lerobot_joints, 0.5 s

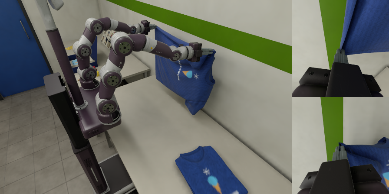R joints 11 19 -3 102 4 -21 75, 653 -304 624, 97 -20 -12, -16 -17 -97, 4. L joints 8 4 28 82 0 -17 -98, 662 272 623, 98 14 -12, -14 13 -98, 2. Torso joints 832. Base. Camera -85 -907 1034, 37 69 -63, 86 -51 -5
{"right_j1.pos": 10.5, "right_j2.pos": 18.7, "right_j3.pos": -3.3, "right_j4.pos": 102.5, "right_j5.pos": 3.8, "right_j6.pos": -20.9, "right_j7.pos": 75.4, "right_grip.pos": 4, "left_j1.pos": 7.9, "left_j2.pos": 3.7, "left_j3.pos": 28.4, "left_j4.pos": 82.0, "left_j5.pos": -0.4, "left_j6.pos": -17.0, "left_j7.pos": -98.4, "left_grip.pos": 2, "t1.pos": 831.9, "forward.pos": 0.0, "left.pos": 0.0, "turn_left.pos": 0.0}

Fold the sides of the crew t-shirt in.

{"right_j1.pos": 8.6, "right_j2.pos": 28.3, "right_j3.pos": -3.5, "right_j4.pos": 91.6, "right_j5.pos": 0.5, "right_j6.pos": -20.7, "right_j7.pos": 81.1, "right_grip.pos": 0, "left_j1.pos": 8.8, "left_j2.pos": 15.1, "left_j3.pos": 25.3, "left_j4.pos": 71.0, "left_j5.pos": -0.2, "left_j6.pos": -15.3, "left_j7.pos": -98.9, "left_grip.pos": 0, "t1.pos": 832.0, "forward.pos": 0.0, "left.pos": 0.0, "turn_left.pos": 0.0}
